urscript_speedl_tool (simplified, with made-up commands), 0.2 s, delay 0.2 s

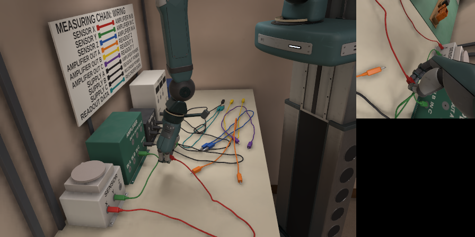R -74 493 741, -9 87 48, -50 38 -78, 8, tips 16 38 123, 23 61 124, 9 60 126. Base. Camera 567, -4 44 90, 100 9 0

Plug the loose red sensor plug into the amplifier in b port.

speedl(in_tool([-0.059, 0.001, -0.003, 0.16, -0.22, -0.98]), a=5)
rq_move(255)
set_thumb([0.000, 0.000, 0.000])
set_index([0.000, 0.000, 0.000])
set_middle([0.001, -0.001, 0.006])
set_base([0.000, 0.000, 0.00])
